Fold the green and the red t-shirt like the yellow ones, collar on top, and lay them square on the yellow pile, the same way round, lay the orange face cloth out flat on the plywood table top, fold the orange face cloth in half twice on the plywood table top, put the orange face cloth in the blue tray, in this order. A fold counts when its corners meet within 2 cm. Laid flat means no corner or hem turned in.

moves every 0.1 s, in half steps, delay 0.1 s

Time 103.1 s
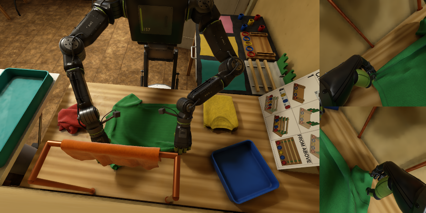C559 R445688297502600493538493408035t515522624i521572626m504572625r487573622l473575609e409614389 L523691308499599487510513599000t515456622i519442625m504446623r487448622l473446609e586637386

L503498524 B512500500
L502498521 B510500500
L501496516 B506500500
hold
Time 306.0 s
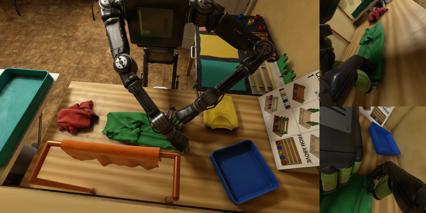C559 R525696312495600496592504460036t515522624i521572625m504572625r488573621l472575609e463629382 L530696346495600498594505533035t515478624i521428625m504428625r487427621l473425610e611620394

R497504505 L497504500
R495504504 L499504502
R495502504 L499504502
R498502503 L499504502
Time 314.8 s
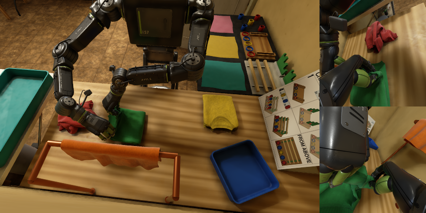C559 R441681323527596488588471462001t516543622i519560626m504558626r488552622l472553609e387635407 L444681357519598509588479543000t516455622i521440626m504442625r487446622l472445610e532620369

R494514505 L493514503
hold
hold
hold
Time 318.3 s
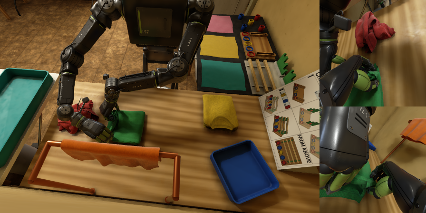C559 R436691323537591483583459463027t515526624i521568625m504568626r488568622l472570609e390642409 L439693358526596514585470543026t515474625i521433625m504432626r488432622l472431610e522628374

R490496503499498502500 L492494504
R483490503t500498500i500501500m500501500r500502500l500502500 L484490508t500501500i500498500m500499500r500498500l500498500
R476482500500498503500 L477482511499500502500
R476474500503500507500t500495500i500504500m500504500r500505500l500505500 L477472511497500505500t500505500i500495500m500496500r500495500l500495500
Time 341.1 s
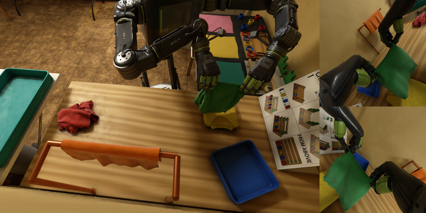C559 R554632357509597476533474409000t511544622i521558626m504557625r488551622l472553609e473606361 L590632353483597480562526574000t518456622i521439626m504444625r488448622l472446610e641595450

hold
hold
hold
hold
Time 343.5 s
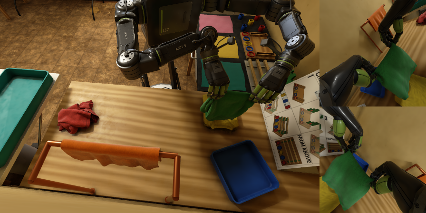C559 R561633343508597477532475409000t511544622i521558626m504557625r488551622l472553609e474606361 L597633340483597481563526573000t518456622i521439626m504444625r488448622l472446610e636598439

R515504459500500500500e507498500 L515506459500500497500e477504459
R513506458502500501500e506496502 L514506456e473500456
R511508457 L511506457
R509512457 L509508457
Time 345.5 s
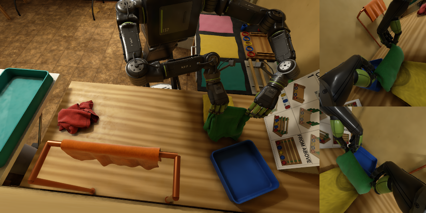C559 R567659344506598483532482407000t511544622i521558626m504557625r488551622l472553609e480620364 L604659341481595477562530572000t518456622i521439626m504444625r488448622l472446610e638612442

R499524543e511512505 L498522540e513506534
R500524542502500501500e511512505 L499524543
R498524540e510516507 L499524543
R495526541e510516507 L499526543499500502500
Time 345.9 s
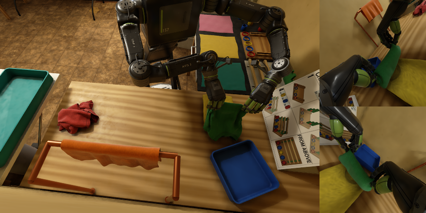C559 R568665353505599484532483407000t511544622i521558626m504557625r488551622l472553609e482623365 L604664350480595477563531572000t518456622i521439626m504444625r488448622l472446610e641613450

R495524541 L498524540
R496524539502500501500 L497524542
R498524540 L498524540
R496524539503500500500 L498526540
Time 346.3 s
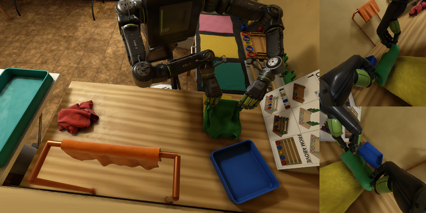C559 R568670362505599485533484407000t511544622i521558626m504557625r488551622l472553609e484627367 L604670359479595476562532572000t518456622i521439626m504444625r488448622l472446610e643615458

R496524539 L495526541499500502500
R497524542 L496524544
R497526542502500501500 L497524545
R497526542 L499524543
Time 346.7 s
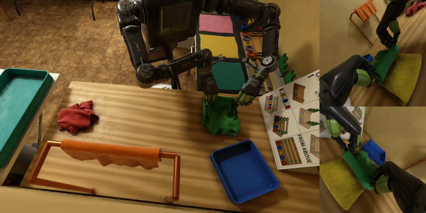C559 R567676371505599486533485407000t511544622i521558626m504557625r488551622l472553609e486632369 L604676368479595475562532572000t518456622i521439626m504444625r488448622l472446610e644617466

R497526542e515518513 L497524542499500502500
R500522542e518514513 L498522540
R498518533502500501500e515512510 L498518533
R498512523 L498512523
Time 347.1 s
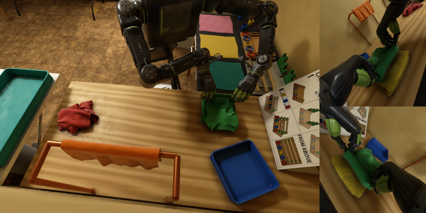C559 R568682379505599486533486407000t511544622i521558626m504557625r488551622l472553609e490636372 L604682376478594475562533571000t518456622i521439626m504444625r488448622l472446610e644618473

R498506513
L498500503
hold
hold
R499502504 L498502506496500502500
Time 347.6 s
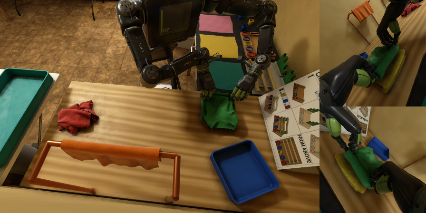C559 R568683381504599487533486406000t511544622i521558626m504557625r488551622l472553609e490636373 L604683377478594475562533571000t518456622i521439626m504444624r488448622l472446610e644618474

R500506507498500499500 L500506510495500504500
R501510513497500498500 L502510511495500504500
R501512516497500498500 L502514511494502505500
R501512513497500498500 L502512511494500505500
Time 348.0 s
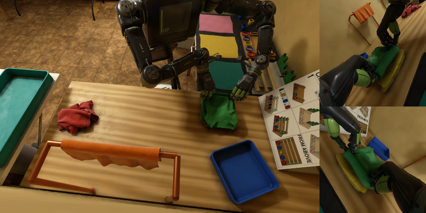C559 R568685382505599485532484407000t511544622i521558626m504557625r488551622l472553609e492638374 L605685379475593472561538570000t518456622i521439626m504444624r488448622l472446610e644621476

R500510510 L500510510495500504500i499521492
hold
Lt501477488
hold
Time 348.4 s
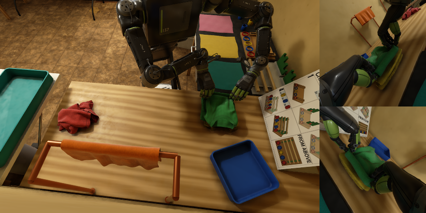C559 R569686384506598484532483407000t511544622i521558626m504557625r488551622l472553609e492639375 L605686380473591469560541569000t518456622i520439626m504444624r488448622l472446610e643622478

Lr500501500l500501500
L499500502
R498504503t506516493i499487495m501495497r500503500l500503500 L500500503t499485493i500516494m500504498r500498500l500498500
R497506505t504500500i500496498m500501499r500508500l500506500 L500502503t498501499i501506497m500498500r500493500l500493500
R495506507t504484502i500508499m500510500r500516501l500515500 L500502503501498498500t497516502i501494499m500489501r500486500l500484500
R495506507t504481502i500509499m500511500r500511500l500512500 L500502503t497518502i501493499m500488501l500487500
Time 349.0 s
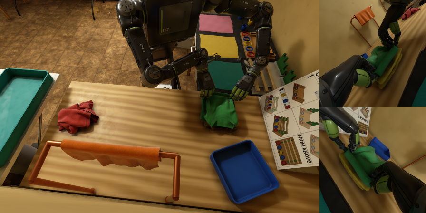C559 R569687384506598484532482407004t513541622i521560625m504559624r488558622l472559609e492639375 L606687380473591469560541569005t517460623i521439625m504441624r487442622l472440610e643622478

Rt503480502i500509500m500510501r500508500 Lt497518502i500491500m500488501l501491499
Rt501489501i500507501m500507501r500504499l500505500 Lt498511501i500494500r500495500
Rt500498501 Lt498510501m500499500l500498500
R498502499t499503500r500502500 Lt499508501i500501500m500502500
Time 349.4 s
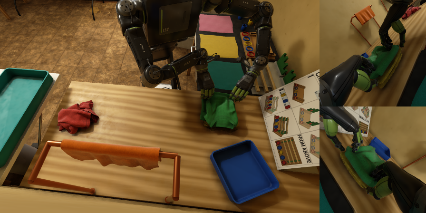C559 R568687385506598484532483407031t516523625i521568625m504569625r488567621l472569609e492640375 L606687381474591469560540569030t515475624i521430625m504430625r487433622l473431609e643622478

Lt500500501
R497502498499500502500 Lt501497500i500503500
Rm501501501 Lt501496500
Ri501502501
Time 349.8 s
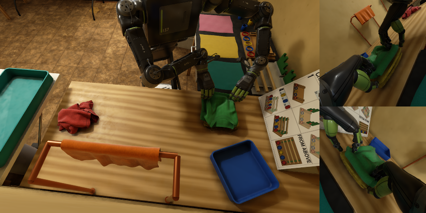C559 R568687385506598483533482407028t515526624i521568625m504569625r488568622l472570609e492640375 L606687381474591469560541569029t514476625i521433625m504432625r487432622l472430609e643622478

R497502500 L496498502t501496500
R498504506m500500501 L497498508
R498504513e502516511 L500498514t501496499
R499504522m500499500e502530521 L501498523
R499504529t500499500i500501500m500500499r500501500l500501500e503536527 L501498530t500501500i500500501m500499500r500499500l500499500
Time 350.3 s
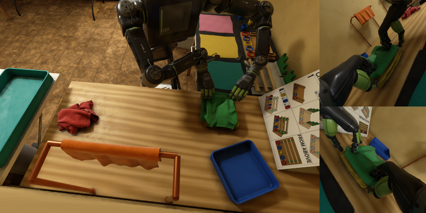C559 R568687386506598483532482407029t515526624i521571626m504570626r488568622l472570609e493643377 L606687383474591469560541569025t515472624i521433625m504432625r487432622l472430609e643621480

R498502533m500499499e505538528 L501496533503502500500
R498496533503498502500t500497500i500498499m499501499r500503500l500503500e504532525 L503490530505502496500t500504500i500498500m500497500r500497500l500497500
R497488528506498502500i500496499e507518517 L501480523506500495500i500498500
R498478520506500502500t500497500m499503500r500503500l500503500 L501472516506500495500t500504500i500497499m500498500r500497500
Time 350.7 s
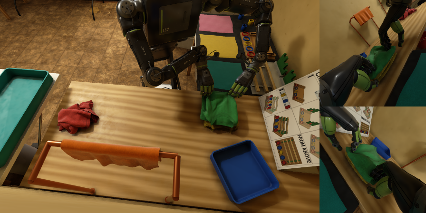C559 R569686392505599484533483407032t515525624i521574626m504570625r488570622l472572609e494649382 L607686389475593472561538570029t515475624i521431626m504430625r487430622l472428609e644617485

R496470512506500502500m500502500 L500470510506500495500
R495468507t500498500i500501500 L500468507505500496500i500498500m500499500l500498500
R495468504503500502500i500501500r500501500 L499466504503500495500
R496468502503500502500 L499466502503500495500i500499500
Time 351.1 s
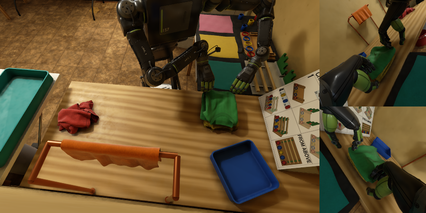C559 R568681395504599488533487406035t515522624i521571625m504572625r487572622l472574609e495647382 L608680391478594475562533571034t515478624i521428625m504429625r487428622l472426609e644613487

R496472502504500501500 L499472502
R497480500 L499480502
R497488500
hold
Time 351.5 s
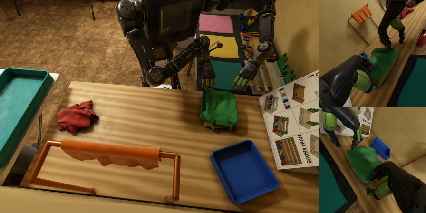C559 R568676395503599490533490406035t515522624i521572625m504572625r487573622l472574609e496646381 L608675391480595476562531572035t515478624i521428625m504428625r487428622l472425609e644612488

hold
R496498499 L497496500501500498500
R487494491500502500500e496482485 L498490499
R478490479502504501500t500501500r500498500l500499500e488470472 L498480496504498498500
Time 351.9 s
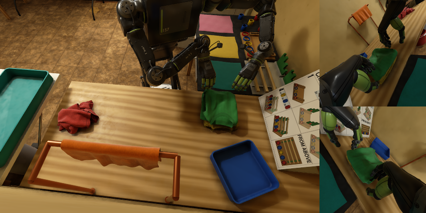C559 R568676395503599490533490406035t515522624i521572625m504572625r487573622l472574609e495645380 L608675391480595477562530572035t515478624i521428625m504428625r487428622l472425609e644611488

R468488465503506500500t501506500i500497500m500499500e472476470 L499470494505494496500
R459486454503508500500t500501500i500499500m501500500r500498500l500498500 L500462490506494495500
R457488450504508501500t501505499i500497500m500498500 L499460487506494495500
R458492448504508501500t500499500i500499500m501500500r500499500 L499460484506494495500
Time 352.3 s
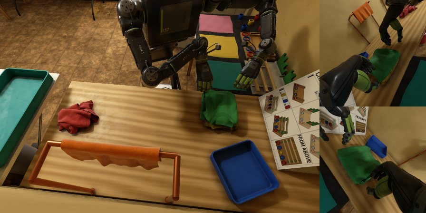C559 R560673386502600492528491404031t515525624i521570625m504572625r488571622l472573609e487641374 L609669390484597480561526575035t515478624i521428625m504428625r487428622l472425609e645610487

R465496443504510501500m500498500e457484477 L500462483506492495500
R470498439503512502500e461468472 L500464480505492496500e506492482
R475502435504512501500e465470477 L501468478505494496500
R479508436504512501500e466484486 L503470475505494496500
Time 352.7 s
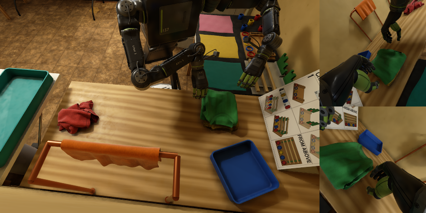C559 R553673374501600495521495402030t515524624i521569625m504570625r488570622l472572609e477637369 L610661385488598484557520579035t515478624i521428625m504428625r487428622l472425609e645608483

R483518438504512501500 L501474474505494496500
R485524442504512501500 L501476471505492496500
R486536448504512501500 L500478468505492496500
R488544455503512500500 L500480468505492496500
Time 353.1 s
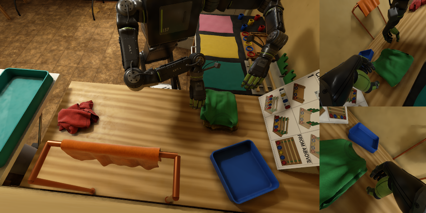C559 R550678360500600499512499401030t515524624i521569625m504570625r488570622l472572609e472637368 L611656379491599487553515583035t515478624i521428625m504428625r487428622l472425609e645608476

R494554471500510500500 L502478467503492495500
R500558486500508500500 L503478468505490496500
R503550495e507518510 L501482474504492498500
R503536500498502499500e507508505 L500488483501494498500
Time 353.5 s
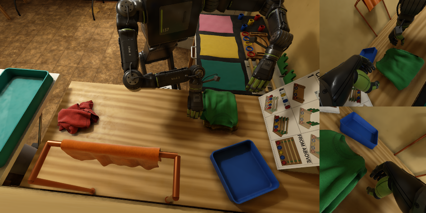C559 R549690354499600501505501400030t515524624i521569625m504570625r488570622l472572609e472642371 L612652372494599491548511587035t515478624i521428625m504428625r487428622l472425609e645608469

R499518502498502499500e505506503 L499492492
hold
hold
hold
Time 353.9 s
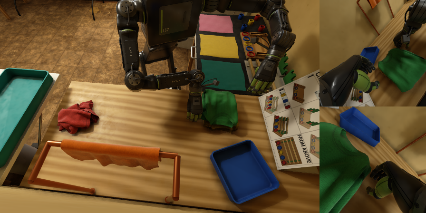C559 R550694354500600500504500400030t515524624i521569625m504570625r488570622l472572609e472643371 L612651370495599491546510588035t515478624i521428625m504428625r487428622l472425609e645608468

R503498500
R506500499
R511500498
R514498498
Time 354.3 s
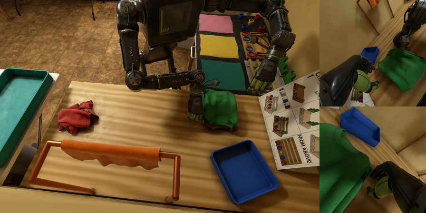C559 R552694354500600500504500400030t515524624i521569625m504570625r488570622l472572609e474643371 L612651370495599491546510588035t515478624i521428625m504428625r487428622l472425609e645608468

R516498499
R516498499
R514498498
R512498497
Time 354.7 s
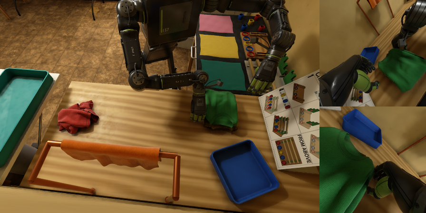C559 R555694353500600500504500400030t515524624i521569625m504570625r488570622l472572609e477642372 L612651370495599491546510588035t515478624i521428625m504428625r487428622l472425609e645608468

R510498497
R508498499
hold
hold
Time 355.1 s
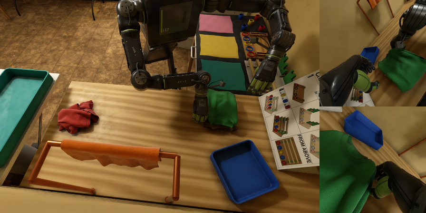C559 R557694352500600500504500400030t515524624i521569625m504570625r488570622l472572609e479642372 L612651370495599491546510588035t515478624i521428625m504428625r487428622l472425609e645608468

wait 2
R485494504498498499500
R471488506498494499500
R458478507500492500500
R453464508500490500500
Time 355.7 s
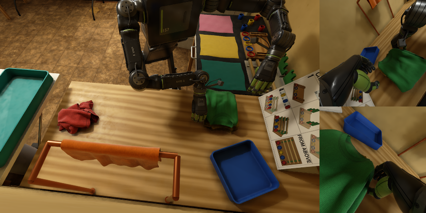C559 R554693353500600499507499400030t515524624i521569625m504570625r488570622l472572609e473642371 L612651370495599491546510588035t515478624i521428625m504428625r487428622l472425609e645608468

R455454505500488500500e452474481
R460448504500488500500
R465444504500488500500
R465440504500488500500t500499500i500501500m500501500r500501500l501501500
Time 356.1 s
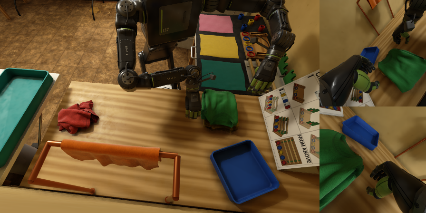C559 R545683354501600499515499401030t515524624i521569625m504569625r488570622l472572609e463637367 L612651370495599491546510588035t515478624i521428625m504428625r487428622l472425609e645608468

R465442504502488501500
R465442504502488501500t500498500i500502500m500502500r500502500l500502500
R464444502500486500500e458466490
R466446500500486500500t500498500i500502500m500502500r500502500l500502500e460464491
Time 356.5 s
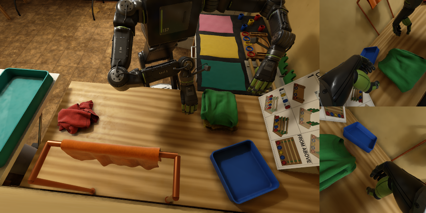C559 R537670355500600499525499403033t515523624i521571625m504571625r487571622l473573609e454630365 L612651370495599491546510588035t515478624i521428625m504428625r487428622l472425609e645608468

R473456500503488500500
R480466500501490498500
R490480500
hold
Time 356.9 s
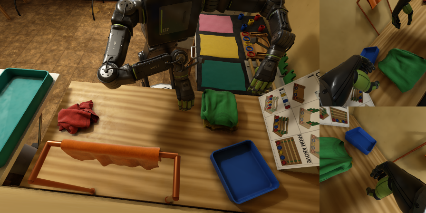C559 R532662355501600500533499406036t515522624i521572625m504572625r487573622l473575609e449626365 L612651370495599491546510588035t515478624i521428625m504428625r487428622l472425609e645608468

hold
hold
B500499499
B499495492
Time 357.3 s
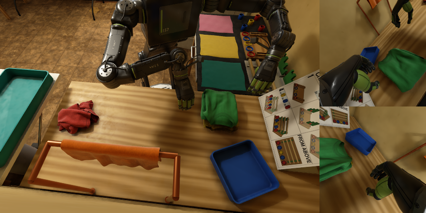C559 R533662355501600500533499406036t515522624i521572625m504572625r487573622l473575609e449626364 L612651370495599491546510588035t515478624i521428625m504428625r487428622l472425609e645608468

B496486478
R493498500500500500500 B492475462
R486498500 B489466449
B487460439
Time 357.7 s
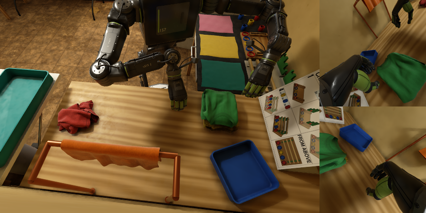C559 R516662353500600500525500403036t515522624i521572625m504572625r487573622l473575609e427626372 L597652362494599491553511584035t515478624i521428625m504428625r487428622l472425609e634608453

B486456433
B485454429
B485456431
L505500503500500500500 B486459436
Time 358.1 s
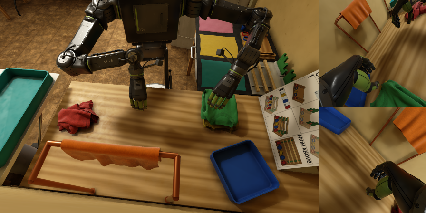C559 R471662355501600500505500400036t515522624i521572625m504572625r487573622l473575609e390626391 L551651347493599493570510571035t515478624i521428625m504428625r487428622l472425609e608608429

L502498504 B489465446
B492473458
B495482472
B497492487
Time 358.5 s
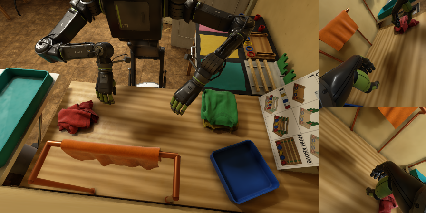C559 R439662363501600499489499401036t515522624i521572625m504572625r487573622l473575609e368626408 L518651343492600494580510560035t515478624i521428625m504428625r487428622l472425609e589608416

hold
hold
hold
hold
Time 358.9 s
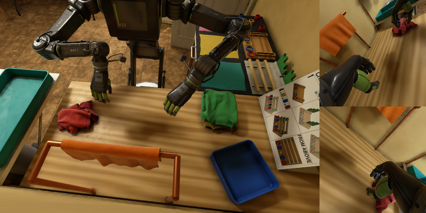C559 R439662363500600499488499401036t515522624i521572625m504572625r487573622l473575609e367626409 L517652342492599494580510559035t515478624i521428625m504428625r487428622l472425609e589608416

hold
hold
R500498503
hold
